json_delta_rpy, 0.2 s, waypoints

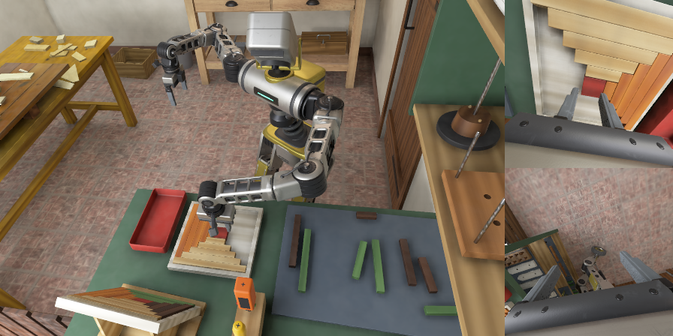R 199 -453 174, 0 0 -100, -87 -50 0, 110. L 486 138 64, -10 -7 -99, 56 -83 0, 38. Base. Camera 828 750 1049, -44 -53 -72, -71 70 -8

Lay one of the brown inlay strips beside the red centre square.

{"right": {"position": {"x": -0.1, "y": 0.4, "z": 0.3}}, "left": {"position": {"x": -18.3, "y": 31.5, "z": 3.0}, "rotation": {"roll": 0.6, "pitch": -0.4, "yaw": -6.0}}}
